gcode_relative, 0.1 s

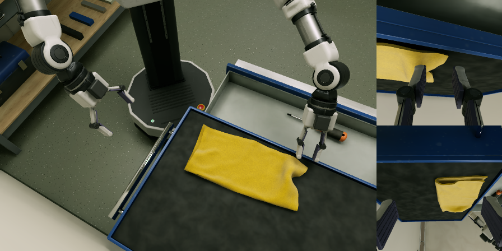R 660 -210 1117, 38 42 -83, -74 67 0, 96. L 865 252 1008, 55 -31 -78, 49 87 0, 32. Camera 1087 -117 1766, -47 9 -88, 28 96 -5

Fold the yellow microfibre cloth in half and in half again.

T2 G91 G1 X5.0 Y-3.0 Z-2.2 A-1.8 B-0.9 C1.5 S28.4
